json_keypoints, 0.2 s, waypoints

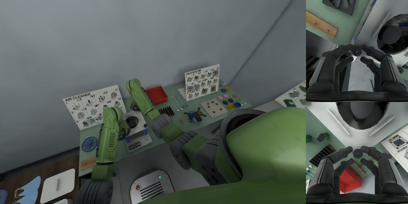R 605 -86 181, 0 0 -100, 56 83 0, 18, tips 18 -18 147, 18 17 147, -18 17 147, -18 -16 146. L 433 63 182, 0 0 -100, 50 -87 1, 18, tips 19 17 147, 18 -17 146, -18 -16 147, -18 17 147. Base. Head -21 52. Camera 104 -27 888, 58 -22 -79, -35 -94 0
{"right": {"points": [605.1, -85.9, 300.6, 594.6, -101.9, 180.6, 616.0, -70.4, 180.6], "thumb": [18.5, -17.5, 146.6], "index": [18.4, 16.6, 146.6], "middle": [-18.4, 16.6, 146.5], "ring": [-18.4, -16.3, 146.3]}, "left": {"points": [432.5, 63.8, 301.7, 442.4, 46.8, 181.8, 423.4, 79.5, 181.6], "thumb": [18.7, 17.3, 146.7], "index": [18.4, -16.6, 146.5], "middle": [-18.4, -16.4, 146.6], "ring": [-18.4, 17.0, 146.6]}, "base": [0.0, 0.0, 0.000], "head": [-0.360, 0.901]}

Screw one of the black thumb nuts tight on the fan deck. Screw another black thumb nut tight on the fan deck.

{"right": {"points": [605.1, -86.0, 302.6, 603.6, -106.0, 182.6, 607.0, -66.2, 182.5], "thumb": [18.5, -18.2, 146.7], "index": [18.4, 18.1, 146.9], "middle": [-18.4, 18.0, 146.8], "ring": [-18.4, -16.7, 146.2]}, "left": {"points": [432.4, 63.5, 301.7, 449.9, 53.4, 181.8, 415.9, 73.0, 181.6], "thumb": [18.7, 17.4, 146.8], "index": [18.4, -17.9, 146.7], "middle": [-18.4, -17.2, 146.5], "ring": [-18.4, 18.4, 146.8]}, "base": [-0.3, 0.1, 0.000], "head": [-0.359, 0.901]}
